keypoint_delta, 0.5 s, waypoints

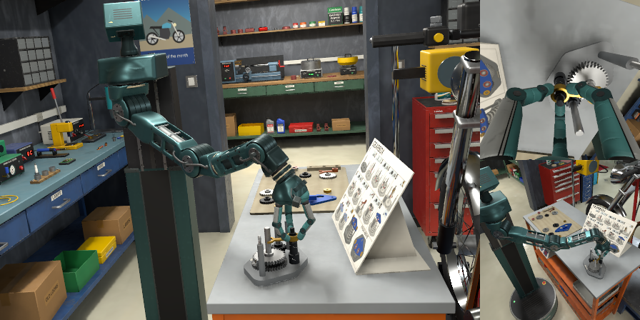R 96 532 1287, 0 100 0, -91 0 42, 25, tips 0 -20 152, 17 10 152, -19 11 152. Base. Camera 633, -2 24 97, 100 9 0

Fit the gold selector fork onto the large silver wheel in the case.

R500511500487501505514501493t500522489i473485483m527482482 B500500500
